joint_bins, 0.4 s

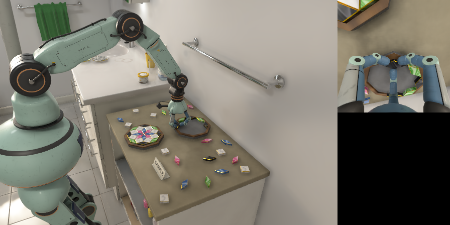R joints -4 61 81 -1 34 -29, 570 39 21, 0 0 -100, 83 56 0, 22, tips 0 -19 132, 16 9 132, -18 9 132. Torso joints 319. Base. Camera 73 -918 732, 37 78 -51, 90 -43 -1

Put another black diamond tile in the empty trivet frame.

128 128 128 128 128 128 34 128 127 128 132 128 129 122 131 131 128 128 128 128
